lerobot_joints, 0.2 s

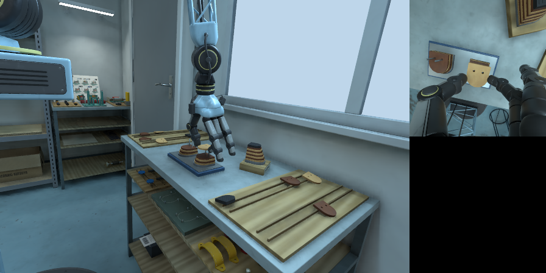R joints 15 37 6 131 16 6 54, 557 -57 93, 12 7 -99, 18 -98 -5, 43, tips 0 -35 176, 30 98 176, 0 31 178, -30 98 176. Torso joints 554. Base. Camera 134 -631 307, 57 78 -25, 81 -58 7
{"j1.pos": 14.7, "j2.pos": 36.8, "j3.pos": 6.0, "j4.pos": 131.4, "j5.pos": 15.8, "j6.pos": 6.3, "j7.pos": 54.2, "grip.pos": 28, "thumb_x.pos": 0.0, "thumb_y.pos": -35.3, "thumb_z.pos": 175.6, "index_x.pos": 30.3, "index_y.pos": 97.7, "index_z.pos": 175.7, "middle_x.pos": 0.0, "middle_y.pos": 31.1, "middle_z.pos": 177.6, "ring_x.pos": -30.3, "ring_y.pos": 97.8, "ring_z.pos": 175.7, "t1.pos": 554.2, "forward.pos": 0.0, "left.pos": 0.0, "turn_left.pos": 0.0}

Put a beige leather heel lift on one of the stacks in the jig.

{"j1.pos": 14.8, "j2.pos": 37.0, "j3.pos": 6.0, "j4.pos": 131.4, "j5.pos": 15.8, "j6.pos": 6.0, "j7.pos": 54.1, "grip.pos": 19, "thumb_x.pos": 0.0, "thumb_y.pos": -29.0, "thumb_z.pos": 174.5, "index_x.pos": 30.3, "index_y.pos": 97.6, "index_z.pos": 175.8, "middle_x.pos": 0.0, "middle_y.pos": 22.1, "middle_z.pos": 175.5, "ring_x.pos": -30.3, "ring_y.pos": 97.7, "ring_z.pos": 175.7, "t1.pos": 554.2, "forward.pos": 0.0, "left.pos": 0.0, "turn_left.pos": 0.0}
